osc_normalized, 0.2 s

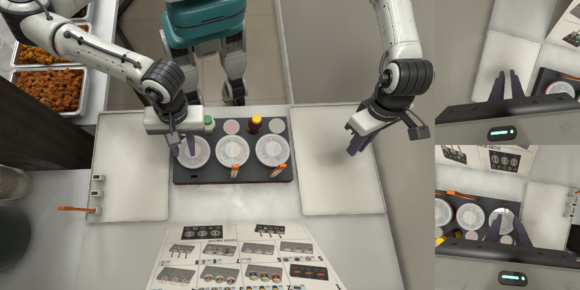R 561 -209 175, 22 -6 -97, -28 -96 0, 32. L 694 240 167, 26 4 -97, 15 -99 0, 16. Camera 762 -165 807, -29 7 -96, 30 95 -2

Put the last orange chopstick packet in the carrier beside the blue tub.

[-0.048, -0.295, 0.045, -0.013, -0.034, 0.004, 0.43, 0.000, 0.000, 0.000, 0.000, 0.000, 0.000, 0.75]
